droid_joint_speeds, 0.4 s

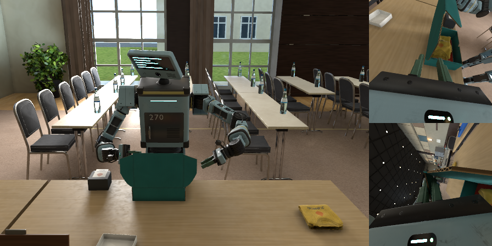R joints 32 29 -21 95 126 -45 -15, 517 -122 268, 39 90 18, 41 0 -91, 8. L joints 83 46 -79 63 141 -72 -90, 556 233 223, -1 -87 -50, -100 1 1, 33. Torso joints 497. Base. Camera 2158 99 941, -96 2 -29, 2 100 1

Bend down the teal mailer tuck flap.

[0.07, 0.17, -0.15, 0.13, -0.08, 0.17, 0.48, 0.60, 0.00, 0.00, 0.00, 0.01, 0.00, 0.00, 0.00, 0.70, 0.001, 0.000, 0.000, 0.000]
